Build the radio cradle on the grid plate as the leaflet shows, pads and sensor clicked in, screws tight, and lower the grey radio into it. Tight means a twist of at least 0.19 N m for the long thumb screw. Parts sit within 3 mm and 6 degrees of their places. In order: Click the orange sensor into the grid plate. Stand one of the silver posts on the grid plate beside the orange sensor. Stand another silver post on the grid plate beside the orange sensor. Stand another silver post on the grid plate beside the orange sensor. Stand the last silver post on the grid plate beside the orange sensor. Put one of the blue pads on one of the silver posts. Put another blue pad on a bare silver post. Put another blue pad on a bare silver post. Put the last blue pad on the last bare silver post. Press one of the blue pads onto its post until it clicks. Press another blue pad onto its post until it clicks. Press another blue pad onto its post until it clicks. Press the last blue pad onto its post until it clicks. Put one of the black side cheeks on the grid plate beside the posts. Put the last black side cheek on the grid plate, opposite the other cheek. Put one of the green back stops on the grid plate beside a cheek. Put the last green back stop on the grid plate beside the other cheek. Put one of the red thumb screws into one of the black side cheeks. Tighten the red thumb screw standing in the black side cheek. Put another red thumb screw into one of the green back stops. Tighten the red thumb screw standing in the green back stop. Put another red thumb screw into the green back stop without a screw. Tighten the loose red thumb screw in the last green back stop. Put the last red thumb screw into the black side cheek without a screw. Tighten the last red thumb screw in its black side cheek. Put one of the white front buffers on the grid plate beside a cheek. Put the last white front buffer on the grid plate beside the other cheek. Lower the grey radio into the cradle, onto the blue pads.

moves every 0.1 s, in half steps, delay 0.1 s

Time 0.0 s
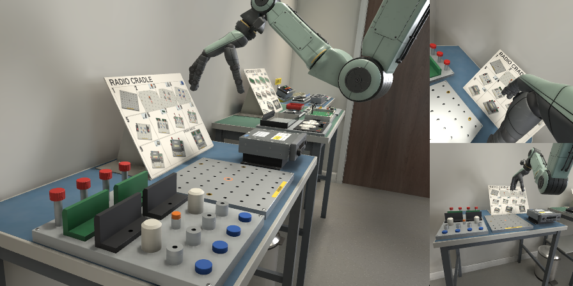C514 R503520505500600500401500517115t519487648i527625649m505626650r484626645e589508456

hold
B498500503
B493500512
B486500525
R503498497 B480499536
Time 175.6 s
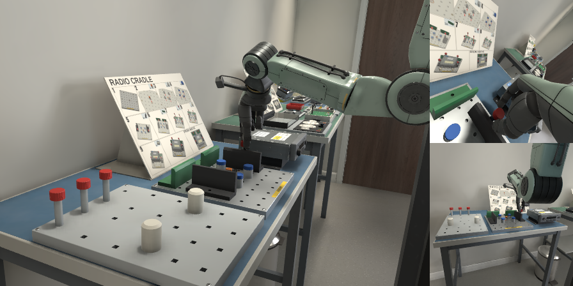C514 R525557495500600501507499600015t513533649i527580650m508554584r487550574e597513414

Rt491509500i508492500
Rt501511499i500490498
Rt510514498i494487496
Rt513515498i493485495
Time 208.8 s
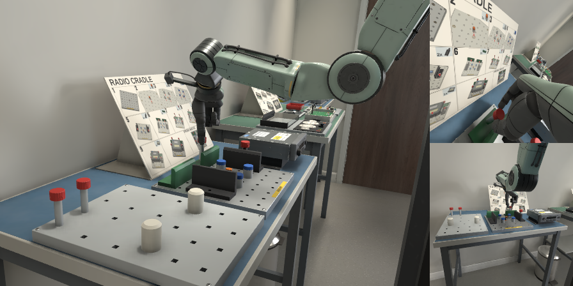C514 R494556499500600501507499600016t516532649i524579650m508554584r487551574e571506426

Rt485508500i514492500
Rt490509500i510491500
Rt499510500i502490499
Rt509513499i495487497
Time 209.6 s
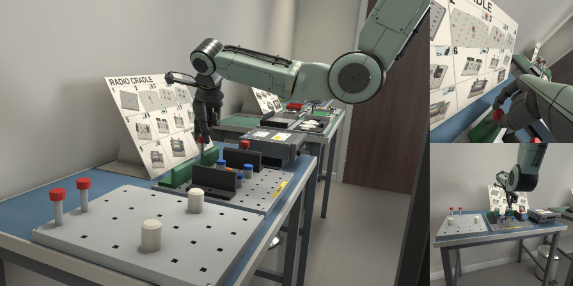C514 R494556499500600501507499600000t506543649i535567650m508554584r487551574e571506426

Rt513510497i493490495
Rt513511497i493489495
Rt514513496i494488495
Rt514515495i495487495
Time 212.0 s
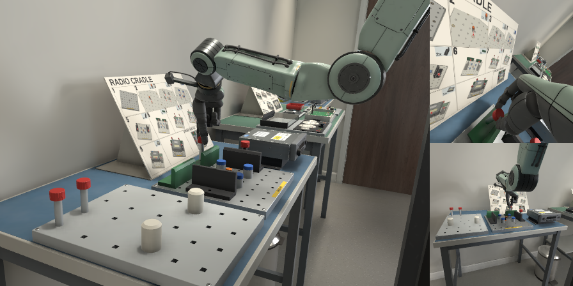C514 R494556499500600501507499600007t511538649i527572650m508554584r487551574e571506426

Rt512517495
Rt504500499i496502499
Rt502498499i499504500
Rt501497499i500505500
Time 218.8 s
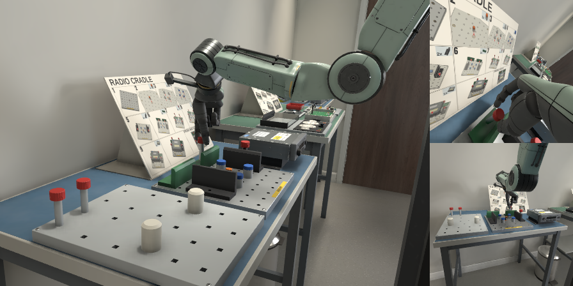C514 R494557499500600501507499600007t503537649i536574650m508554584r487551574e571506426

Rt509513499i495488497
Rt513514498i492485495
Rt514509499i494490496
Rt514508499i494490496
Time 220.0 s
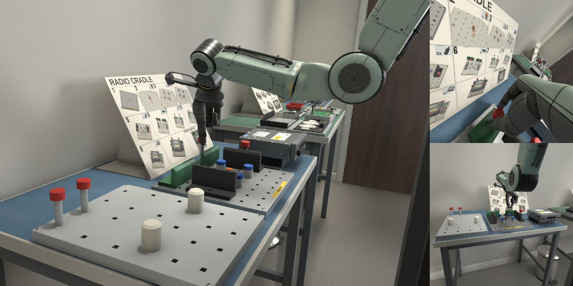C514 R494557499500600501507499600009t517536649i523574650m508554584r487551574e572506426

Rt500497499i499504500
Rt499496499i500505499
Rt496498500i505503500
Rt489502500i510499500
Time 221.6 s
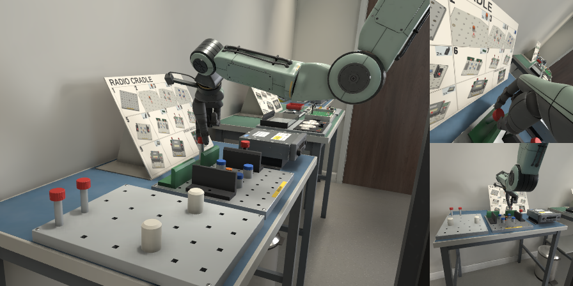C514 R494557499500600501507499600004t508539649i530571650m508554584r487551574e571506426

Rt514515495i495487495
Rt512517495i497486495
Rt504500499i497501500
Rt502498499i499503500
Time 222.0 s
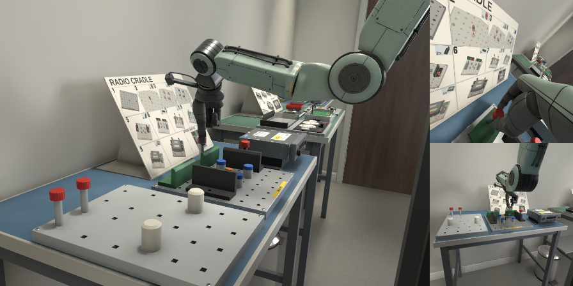C514 R494557499500600501507499600009t517536649i522574650m508554584r487551574e572506426

Rt501496500i500505500
Rt498498500i502503500
Rt492500500i508501500
Rt486505500i513496500
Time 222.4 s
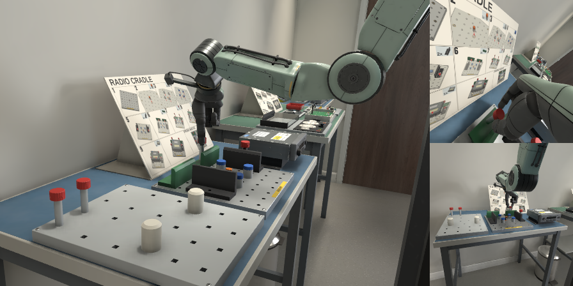C514 R494557499500600501507499600015t517532649i523579650m508554584r487551574e571506426

Rt486509500i514492500
Rt491510499i508491499
Rt501511499i500490498
Rt510513499i494487496
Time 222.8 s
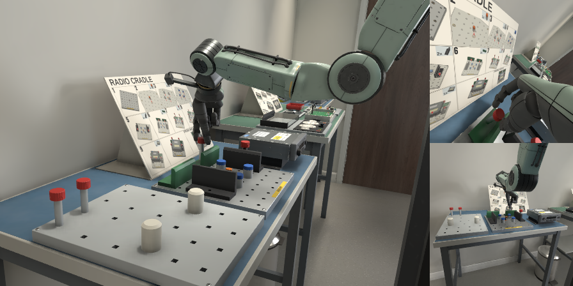C514 R494557499500600501507499600002t501542648i538570650m508554584r487551574e571506426

Rt513514498i492486495
Rt514509500i494490497
Rt514508499
Rt514509498i494490496
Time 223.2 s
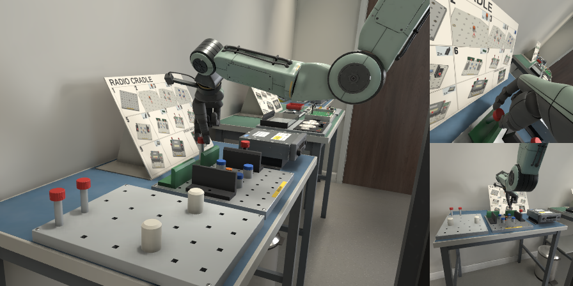C514 R494557498500600501507499600000t504543649i534568650m508554584r487551574e571506426

Rt515510497i494490495
Rt515512496i493489494
Rt515514496i494489495
Rt515515495i495488495
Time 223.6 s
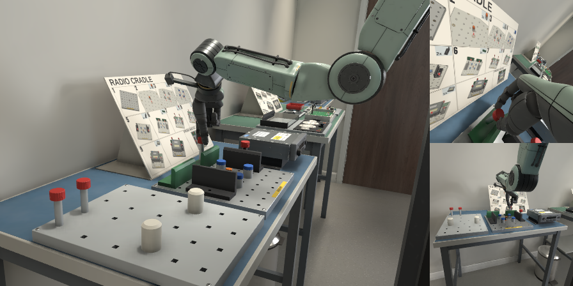C514 R494557499500600501507499600006t510538649i528572650m508554584r487551574e571506426

Ri496486495
hold
Rt503499499i498502500
Rt501497499i500505500
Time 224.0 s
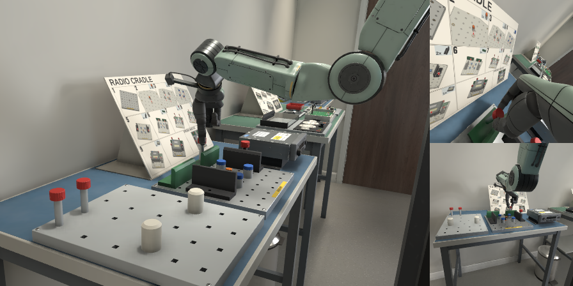C514 R494557499500600501507499600010t518535649i521574650m508554584r487551574e572506426

Rt499497500i501505500
Rt494499500i505502500
Rt488503500i511498500
Rt485507500i514493500
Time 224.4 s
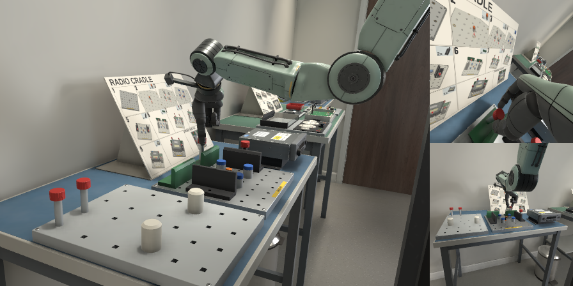C514 R494557499500600501507499600015t514532648i525579650m508554584r487551574e571506426

Rt488509500i512492500
Rt497510500i504491499
Rt507513499i496488497
Rt513514498i492485495
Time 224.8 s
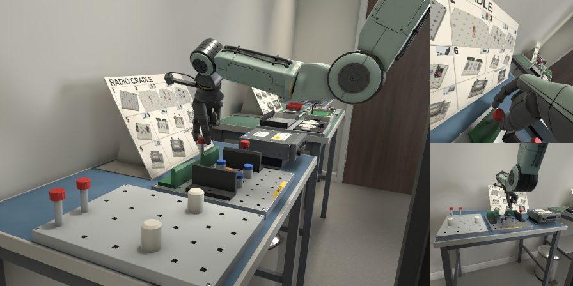C514 R494557499500600501507499600000t502543649i538569649m508554584r487551574e571506426

R500500500t514509500i493490497
hold
Rt514509499i494491496
Rt514510497i494490495
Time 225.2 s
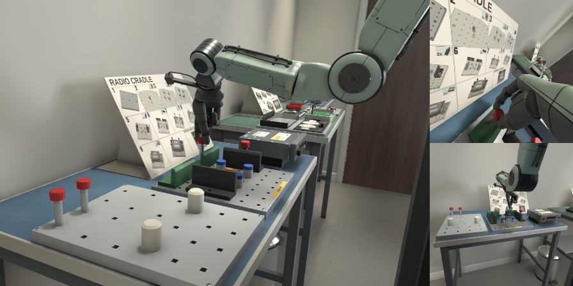C514 R494557499500600501507499600000t505542649i533569650m508554584r487551574e571506426

Rt515511496i494489495
Rt515513496i494488495
Rt515515495i495488495
Rt514516495i496487495
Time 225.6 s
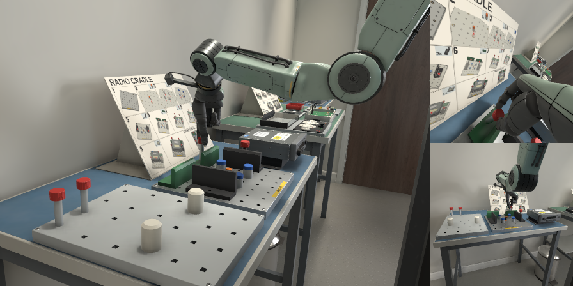C514 R494557499500600501507499600007t511537649i527572650m508554584r487551574e571506426

Ri498486495
Rt503500499i497501500
Rt501498499i499504500
Rt500497500i500505500
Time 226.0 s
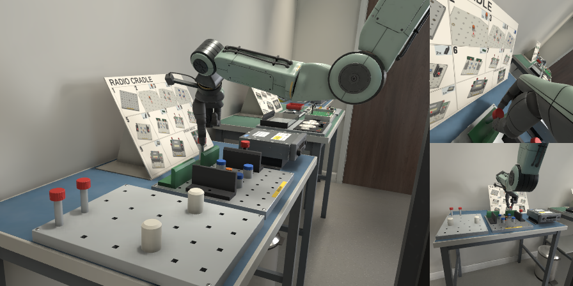C514 R494557499500600501507499600011t518534649i521575650m508554584r487551574e572506426

Rt497498500i503503500
Rt491501500i509500500
Rt486506500i514495500
Rt486509500i513492500
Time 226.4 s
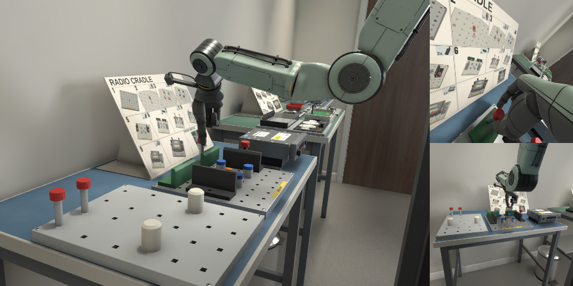C514 R494557499500600501507499600012t509534649i531577650m508554584r487551574e571506426

Rt493509499i507491499
Rt503511499i498489498
Rt511514499i493486496
Rt512514498i492486495
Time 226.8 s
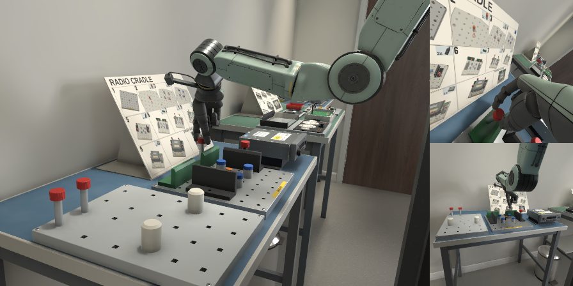C514 R494557498500600501507499600000t503544648i536567649m508554584r487551574e571506426

Rt514509499i494490496
Ri494491496
Rt515509498
Rt515511497i494490495
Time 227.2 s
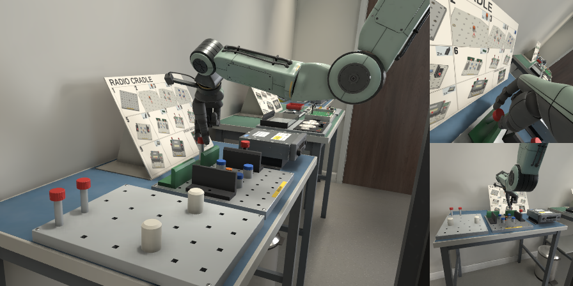C514 R494557499500600501507499600001t506541649i533569650m508554584r487551574e571506426

Rt515512496i494489495
Rt515514496i494488495
Rt514515495i495487495
Rt513517495i496486495
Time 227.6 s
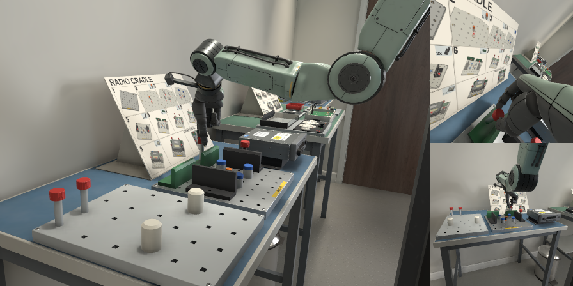C514 R494557499500600501507499600008t513536649i525574650m508554584r487551574e572506426

hold
R498500499t502499499i498503500
Rt500496499i500506500
Rt498497500i502505500
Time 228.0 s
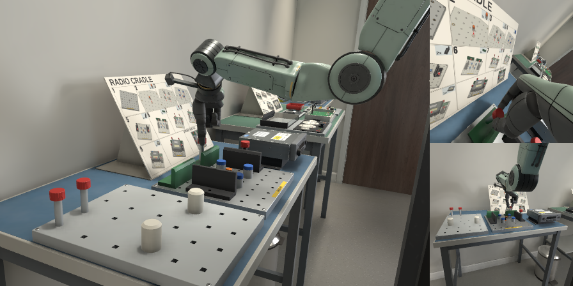C514 R494557499500600501507499600012t518534649i521576650m508554584r487551574e572506426

Rt493499500i507501500
Rt487504500i512496500
Rt485508500i514492500
Rt490509500i510492500
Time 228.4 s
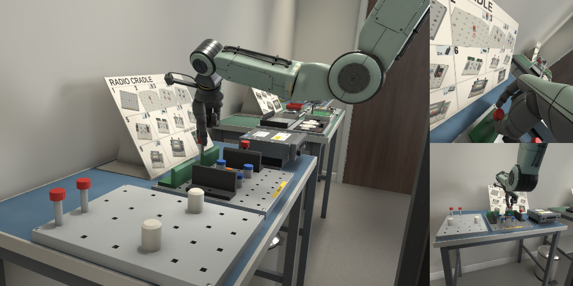C514 R494557499500600501507499600012t508534649i531577650m508554584r487551574e571506426

Rt499510500i502491499
Rt509513499i495488497
Rt513515498i492485495
Rt514509499i494490496
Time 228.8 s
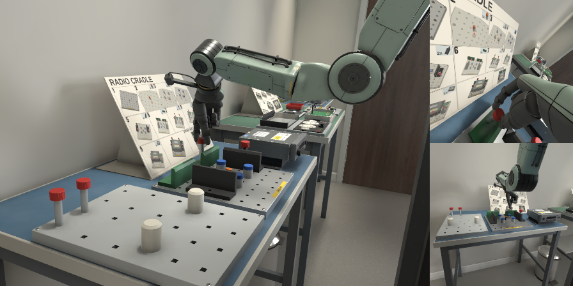C514 R494557498500600501507499600000t503544649i536567649m508554584r487551574e571506426

Rt514508499i494490496
Rt514509498
Rt514510497i493490495
Rt514512497
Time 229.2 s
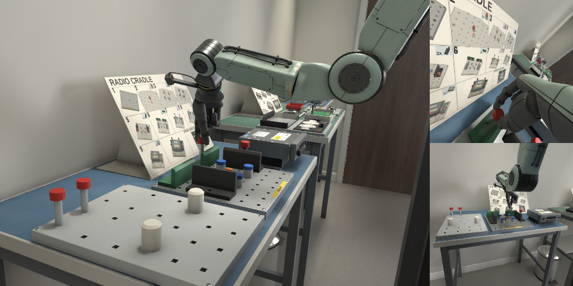C514 R494557499500600501507499600002t506541649i533569650m508554584r487551574e571506426

Rt515513496i494489495
Rt515515495i495488495
Rt514516495i495487495
Rt512517495
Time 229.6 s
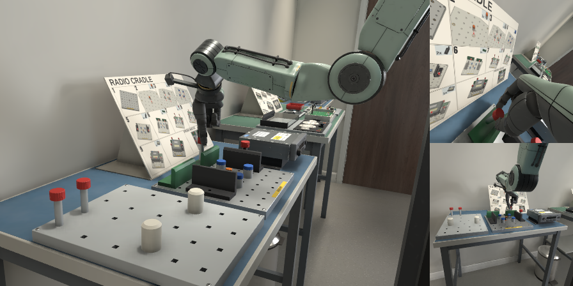C514 R494557499500600501507499600009t514536649i525574650m508554584r487551574e572506426

Rt503500499i497502499
Rt500497499i499505500
Rt499496499i500505500
Rt496498500i505503500
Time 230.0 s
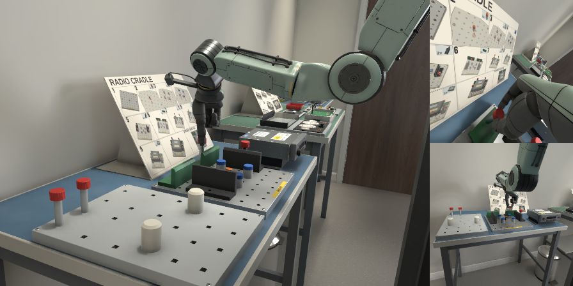C514 R494557499500600501507499600013t518533648i521578650m508554584r487551574e572506426

Rt490502500i511498500
Rt485507500i514494500
Rt487509500i512491500
Rt495510500i505491499
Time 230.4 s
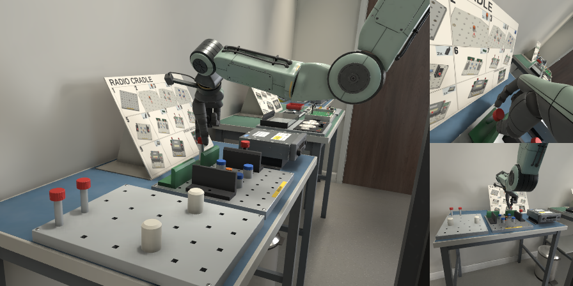C514 R494557499500600501507499600010t505536649i535575650m508554584r487551574e571506426

Rt505512500i497489498
Rt512514499i492486496
Rt514509499
Rt514509499i494490497
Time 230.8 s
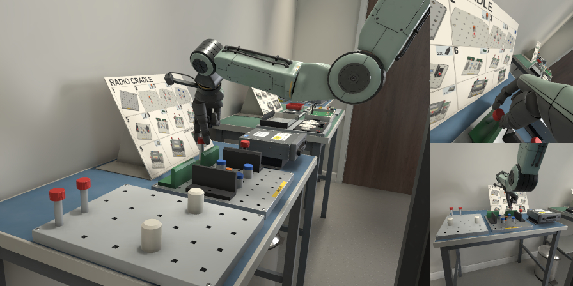C514 R494557498500600501507499600000t503544649i535567649m508554584r487551574e571506426

Ri494490496
Rt514510497i494490495
R500502500t514512497i494490495
Rt515513496i494489495
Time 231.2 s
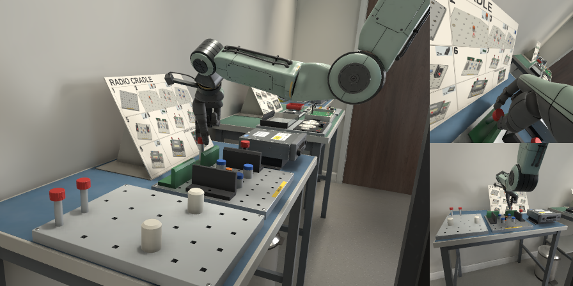C514 R494557499500600501507499600004t507540649i531570650m508554584r487551574e571506426

Rt515515495i495488495
Rt514516495i496487495
Ri497486495
Rt504501499i497502500
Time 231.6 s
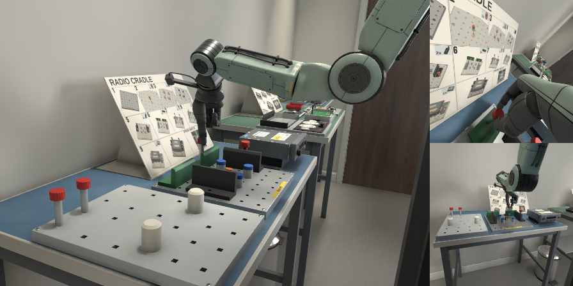C514 R494557499500600501507499600009t516536649i524574650m508554584r487551574e572506426

Rt501499499i498504500
Rt501497499i500505500
Rt498498500i502503500
Rt492500500i508501500
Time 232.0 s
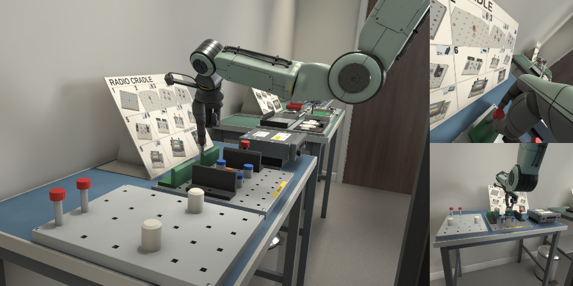C514 R494557499500600501507499600015t518533648i522579650m508554584r487551574e571506426

Rt486505500i513496500
Rt486509500i514492500
Rt491509500i508491500
Rt501511499i500490498
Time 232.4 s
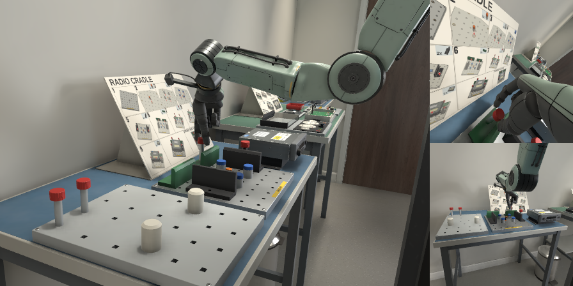C514 R494557499500600501507499600006t502538649i537573650m508554584r487551574e571506426

Rt510513498i494487496
Rt513514498i492486495
Rt514508500i494490497
Rt514508499
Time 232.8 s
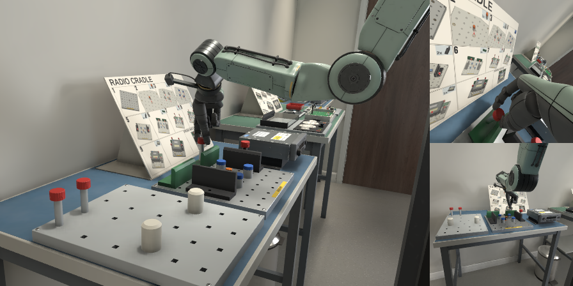C514 R494557499500600501507499600000t504544648i534567649m508554584r487551574e571506426

Rt515509498i495490495
Rt515511497i494490495
Rt515512496i493489494
Rt515513496i494489495
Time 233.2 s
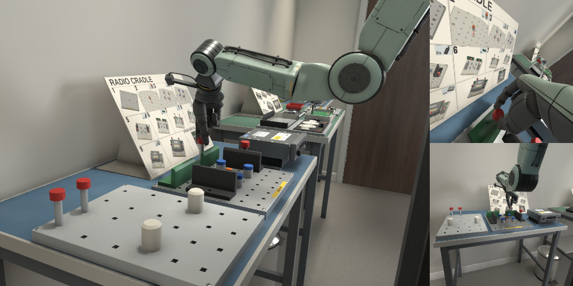C514 R494557499500600501507499600004t508539649i531570650m508554584r487551574e572506426

Rt514515495i494488495
Rt513516495
Rt512517495i498486495
Rt503499499i498502500
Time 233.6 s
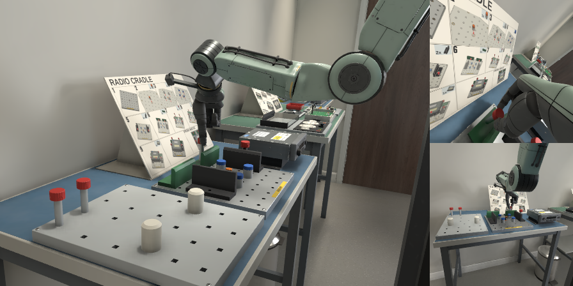C514 R494557499500600501507499600009t516536649i522574650m508554584r487551574e572506426

Rt501497499i499505500
Rt500497500i501505500
Rt495499500i505502500
Rt489503500i511498500
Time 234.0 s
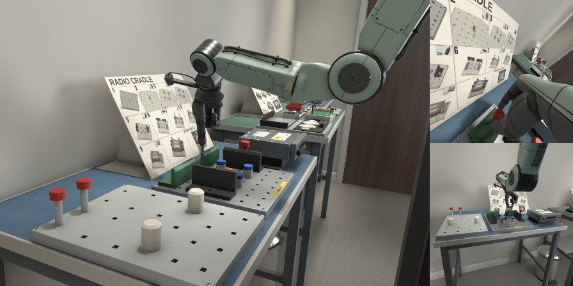C514 R494557499500600501507499600015t517532648i522579650m508554584r487551574e571506426

Rt485507500i514493500
Rt488509500i512492500
Rt497510500i504491499
Rt507513499i496488497
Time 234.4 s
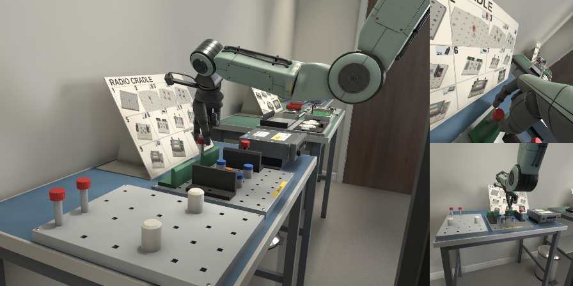C514 R494557499500600501507499600004t501540649i538572650m508554584r487551574e571506426

Rt513514498i492485495
R500500500t515509499i494490497
Ri494491497
Rt514509499i494491496
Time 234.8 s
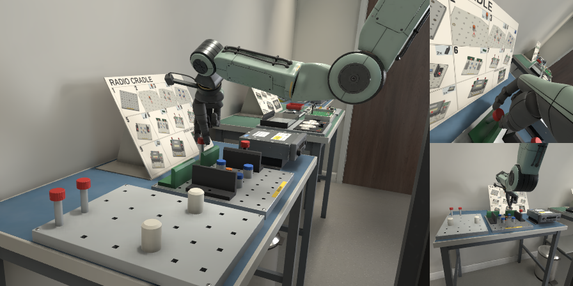C514 R494557499500600501507499600000t505543649i535567649m508554584r487551574e571506426

Rt514511497i494490495
Rt514512497i494489495
Rt515513496i494489495
Rt515514495i494488495
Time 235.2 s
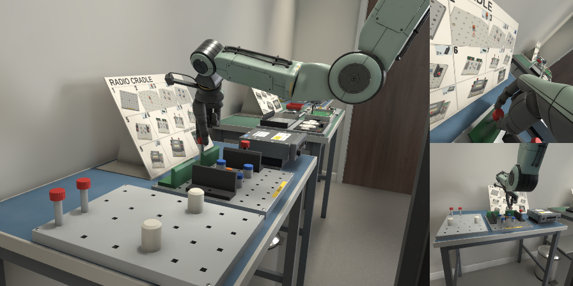C514 R494557499500600501507499600005t509539649i530571650m508554584r487551574e572506426

Rt514516495i495487495
Ri497486495
Rt504500500i497502500
Rt502498499i499504500
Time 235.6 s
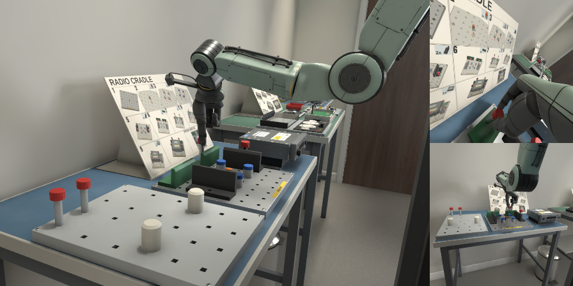C514 R494557499500600501507499600010t517535649i522574650m508554584r487551574e572506426

Rt502496499i500505500
Rt498498500i503503500
Rt491501500i509500500
Rt485506500i513495500
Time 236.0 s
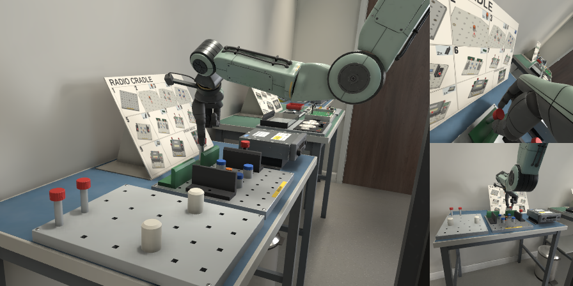C514 R494557499500600501507499600015t514532649i526579650m508554584r487551574e571506426

Rt486509500i513492500
Rt493510500i507491500
Rt504511499i499489498
Rt511514499i493486496
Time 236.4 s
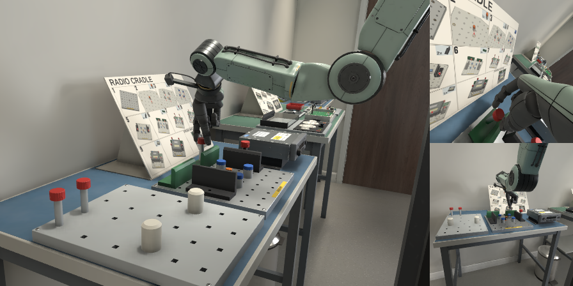C514 R494557499500600501507499600000t502543649i537568650m508554584r487551574e571506426

Rt512513498i492486495
Rt513507499i494491496
Rt514508499
Rt514509498i494491495
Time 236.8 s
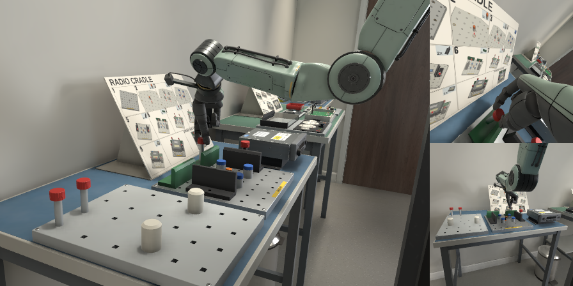C514 R494557499500600501507499600000t506543649i534568650m508554584r487551574e571506426

Rt514510497i494490495
Rt514511496i494489495
Rt514513496i495488495
Rt513515495i495487495
